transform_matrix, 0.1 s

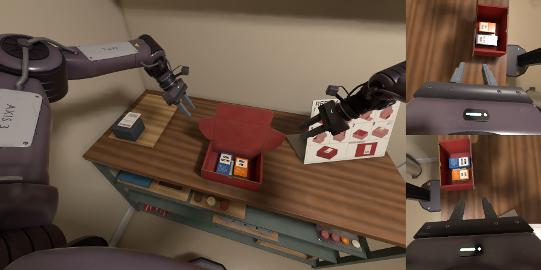R 634 -220 1103, 0 55 -84, 100 0 0, 41. L 632 222 1104, 1 -55 -84, -100 0 -1, 40. Base. Head 16 47. Camera 135 22 1531, 65 19 -73, 27 -96 0
right matrix: -0.005 1.000 0.000 0.634 0.837 0.004 0.547 -0.220 0.547 0.003 -0.837 1.103; gripper: 0.041
left matrix: -0.001 -1.000 0.009 0.632 -0.838 -0.004 -0.546 0.222 0.546 -0.008 -0.838 1.104; gripper: 0.040
base: 0.000 0.000 0.000
head: 0.278 0.820

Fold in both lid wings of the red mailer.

right matrix: -0.004 1.000 0.000 0.634 0.837 0.004 0.547 -0.216 0.547 0.002 -0.837 1.097
left matrix: -0.001 -1.000 0.009 0.633 -0.838 -0.004 -0.546 0.218 0.546 -0.008 -0.838 1.098
head: 0.276 0.821
